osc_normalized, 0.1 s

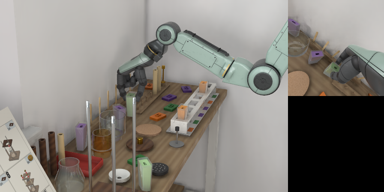R 446 490 85, 1 0 -100, 55 83 0, 11, tips 19 34 148, 21 75 150, 8 52 78, -13 50 69. Base. Camera -1054 955 681, 88 -30 -35, -32 -95 1

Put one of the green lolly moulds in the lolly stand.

[0.000, 0.000, 0.093, 0.000, 0.000, 0.000, 1.00, 0.000, 0.000, 0.000, 0.000, 0.000, 0.000, 0.000, 0.000, 0.000, 0.000, 0.000, 0.000, 0.000, 0.000, 0.000]
